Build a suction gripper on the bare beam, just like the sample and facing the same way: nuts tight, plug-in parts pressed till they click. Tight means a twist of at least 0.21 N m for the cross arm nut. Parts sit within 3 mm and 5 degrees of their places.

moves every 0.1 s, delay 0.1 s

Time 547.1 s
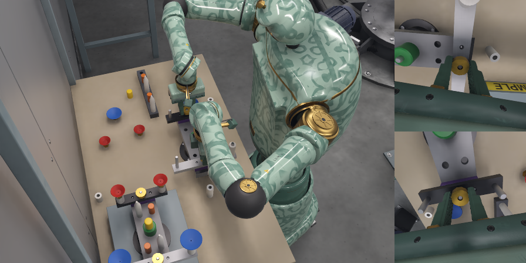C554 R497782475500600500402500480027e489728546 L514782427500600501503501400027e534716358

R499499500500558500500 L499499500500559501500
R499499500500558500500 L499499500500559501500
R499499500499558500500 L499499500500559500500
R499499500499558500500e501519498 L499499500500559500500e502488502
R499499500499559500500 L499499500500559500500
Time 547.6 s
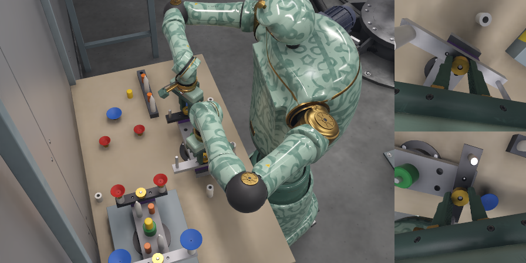C554 R497782475499600501437499578027e489735546 L514782427500600500413500451027e534712359

R499499500499558500500 L499498500500558500500
R499499500499558500500 L499498500500558500500
R499499500499558500500e501506500 L499498500500559500500
R499499500499558500500e500500501 L499498500500559500500
R499499500499558500500e500500501 L499498500500559500500
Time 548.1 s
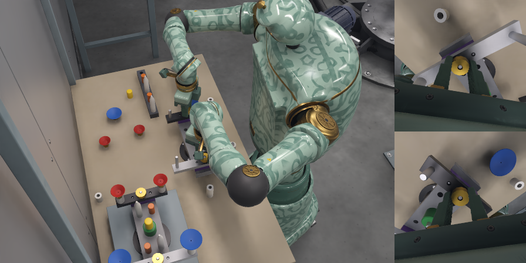C554 R497782475499600501540499592027e490743545 L514782427500600500416500555027e535707361

R499499500499558500500e500501501 L499498500500559500500
R499499500499558500500e500499501 L499498500500559500500
R499499500500554500500 L499498500500554500500
R499499500500533500500 L499498499500534500500
R499499500499512500500 L499498499500513500500
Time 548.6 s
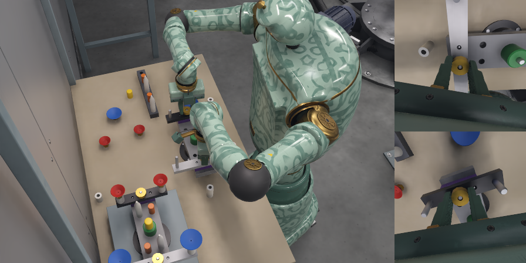C554 R497782475500600501600500509027e490744544 L514782427499600501508500600027e535703362

hold
hold
R500500500500500500500 L500500500
hold
hold
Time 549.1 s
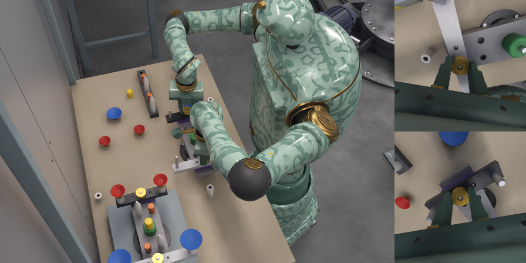C554 R497782475500600501600501497027e490745544 L514782427500600501519500598027e535703362

hold
R500500500500500500500
hold
hold
hold
R500500500500500500511 L500500500500500500511
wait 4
R501499500500484500500 L501499500500485500500
